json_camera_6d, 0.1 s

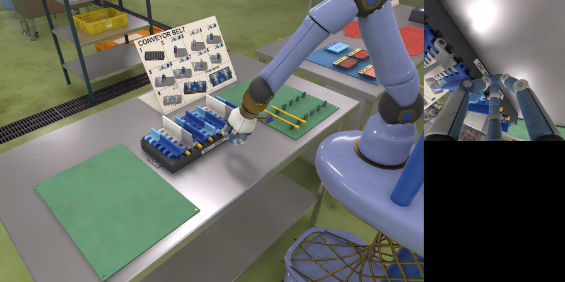R 66 -10 1103, -29 52 81, -31 74 -59, 0, tips 0 -6 146, 5 3 146, -5 3 147. Base. Camera 725, 0 -78 -62
{"arm": {"position": [0.066, -0.010, 1.103], "rotation": [0.905, 0.422, 0.051, -0.314, 0.745, -0.589], "gripper": 0.000, "thumb": [0.000, -0.006, 0.146], "index": [0.005, 0.003, 0.146], "middle": [-0.005, 0.003, 0.147]}, "base": [0.000, 0.000, 0.000]}

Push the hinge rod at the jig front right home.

{"arm": {"position": [0.062, -0.012, 1.106], "rotation": [0.905, 0.422, 0.051, -0.314, 0.745, -0.589], "gripper": 0.029, "thumb": [0.000, 0.016, 0.132], "index": [-0.022, -0.012, 0.124], "middle": [0.023, -0.013, 0.123]}, "base": [0.000, 0.000, 0.000]}
